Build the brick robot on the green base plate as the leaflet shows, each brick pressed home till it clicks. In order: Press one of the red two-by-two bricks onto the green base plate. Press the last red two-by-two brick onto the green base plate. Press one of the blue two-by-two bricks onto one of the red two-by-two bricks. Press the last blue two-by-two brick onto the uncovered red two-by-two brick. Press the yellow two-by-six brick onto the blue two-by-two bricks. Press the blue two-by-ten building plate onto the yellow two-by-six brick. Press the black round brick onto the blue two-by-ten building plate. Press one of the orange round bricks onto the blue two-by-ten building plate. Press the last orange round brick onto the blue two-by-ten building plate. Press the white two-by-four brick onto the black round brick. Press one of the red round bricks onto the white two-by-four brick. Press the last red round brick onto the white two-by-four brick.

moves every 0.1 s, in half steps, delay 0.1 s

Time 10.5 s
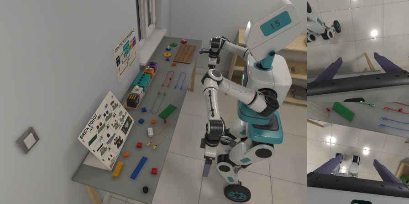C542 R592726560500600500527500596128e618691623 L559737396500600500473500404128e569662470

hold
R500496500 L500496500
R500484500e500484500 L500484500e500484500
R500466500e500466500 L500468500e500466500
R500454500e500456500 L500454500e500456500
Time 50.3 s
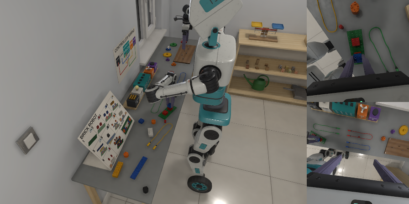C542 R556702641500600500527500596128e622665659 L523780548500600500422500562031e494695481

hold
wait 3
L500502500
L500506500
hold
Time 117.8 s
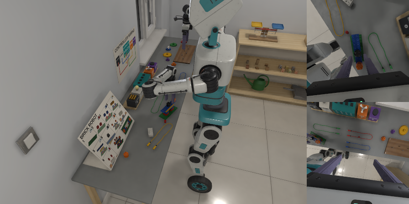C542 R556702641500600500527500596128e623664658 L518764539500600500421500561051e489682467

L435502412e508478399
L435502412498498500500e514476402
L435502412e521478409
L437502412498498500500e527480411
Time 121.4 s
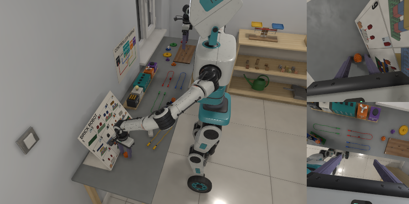C542 R556702641500600500527500596128e623664658 L448789445501600500416500554051e507681420

L500500498500500500460
hold
hold
L500500502500500500469
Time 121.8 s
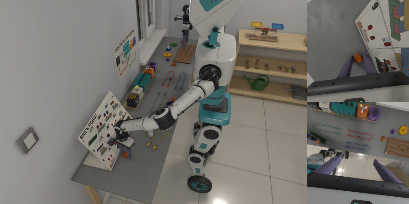C542 R556702641500600500527500596128e623664658 L448789445500600500416500554031e507681420

hold
L500500500
hold
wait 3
L500478500
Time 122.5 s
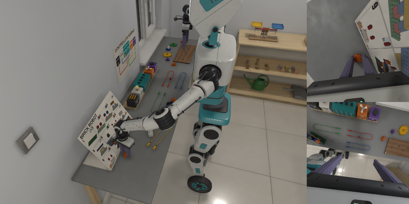C542 R556702641500600500527500596128e623664658 L448789445500600500416500554030e507681420

L505454508
L523444532500502500500
L544448558e510468481
L556462577500504498500e505474489
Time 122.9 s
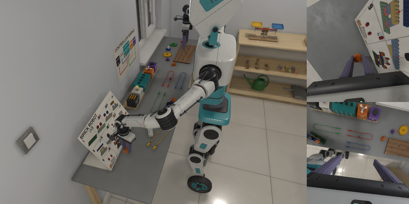C542 R556702640500600500527500596128e623664658 L453778452499600500416499555030e509676416

L563476586500504498500e500488498
L566484590e493494507
L566484590500502498500
L564486590500504498500
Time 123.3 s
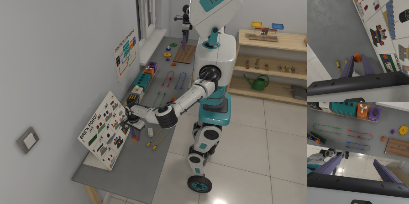C542 R556702641500600500527500596128e623664658 L467773470500600499417500556030e508674417

L564486592
L566486592502502498500
L566484590502504498500e468498542
L563484588
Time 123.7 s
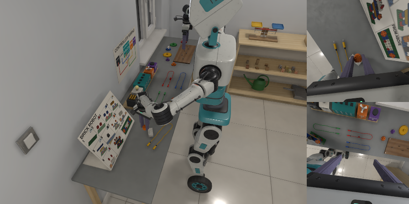C542 R556702640500600500527500596128e623664658 L481770490500600500419500559030e502674424

L565484588500502500500
L567484587500502500500
L567484587500504500500
L566484590
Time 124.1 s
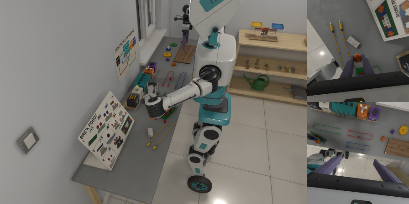C542 R556702641500600500527500596128e623664658 L496766509500600499420500560030e495676438

L564488590502502498500e469506590
L559496580502502498500e477508589
L551506567e488520576
L530518539502502500500
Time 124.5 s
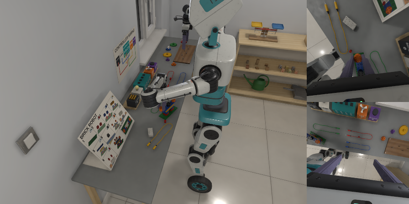C542 R556702641500600500527500596128e623664658 L508765527500600499421501561030e490679457

L509524513
L500518502
L498508500500500500500
hold
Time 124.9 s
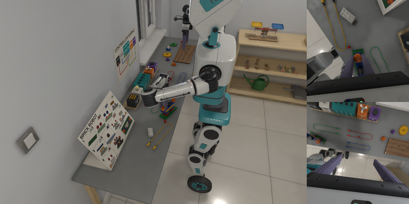C542 R556702640500600500527500596128e623664658 L510769529500600500421500562030e490682459

hold
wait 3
L500504500
L500508500
L500506500
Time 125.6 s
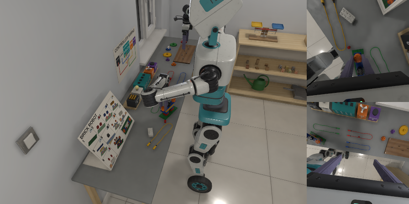C542 R556702641500600500527500596128e623664658 L510770529500600500421500562030e490682459

hold
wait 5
L500504500
L500510500
L500514498
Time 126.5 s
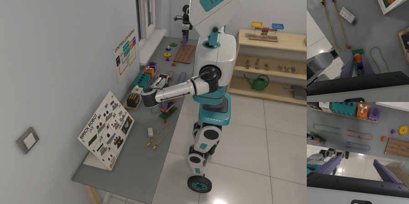C542 R556702641500600500527500596128e623664658 L509770529500600500421500562030e490682459

L500516498
L500514500
L500516500
hold
L500518498
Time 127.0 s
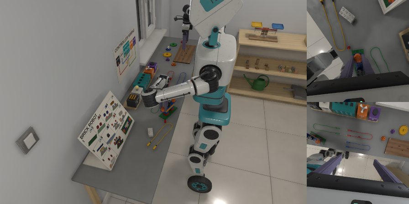C542 R556702640500600500527500596128e623664658 L509771529500600500421500562030e490683459

hold
hold
L500504500
L500508498500500500515
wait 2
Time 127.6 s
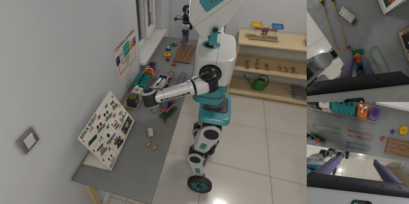C542 R556702641500600500527500596128e623664658 L509771528500600500421500562034e490683459

L500508500
L500498502
L500480498
L495462492500496500500
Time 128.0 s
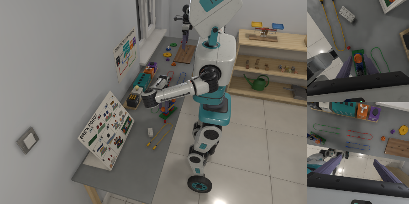C542 R556702641500600500527500596128e623664658 L510771528500600500421500562045e490683458

L483464472500484500500
L471474449500472500506
L461488436500466500500
L459498432498466500500
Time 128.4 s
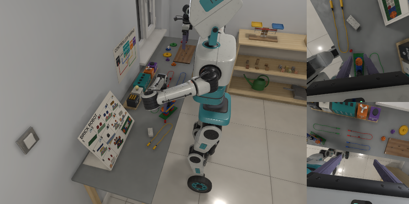C542 R556702640500600500527500596128e623664658 L504765519500600500412500547045e492679447

L459504432498466498500
L458504430500466500500
L458504430500464500500e531486432
L459504432500464500500e530484443
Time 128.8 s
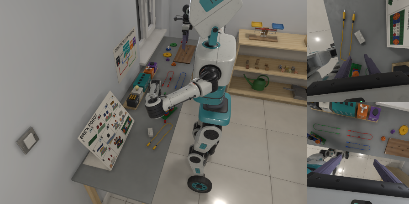C542 R556702640500600500527500596128e623664658 L495765504500600500402500522051e498677431

L459514434498466500500
L463526437498466500500
L475542456500468500500
L488554477500472500500
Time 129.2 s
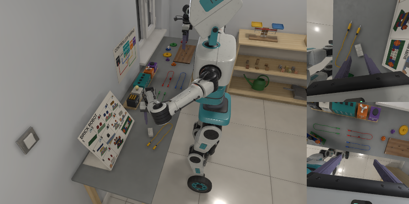C542 R556702640500600500527500596128e623664658 L487771491501600500400501496051e504677423

L495546490498484502500
L498530498
L500516500
L500508500500500500500
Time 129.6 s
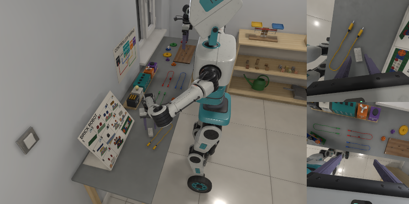C542 R556702641500600500527500596128e623664658 L486778490500600500401500489051e504681424

hold
hold
hold
L500512502
L498528502
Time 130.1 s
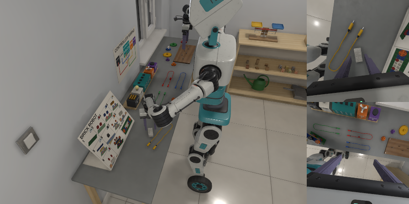C542 R556702641500600500527500596128e623664658 L486779490500600500401500489051e504681424

L498538500500498500500
L496540500
L498534500
L500522502
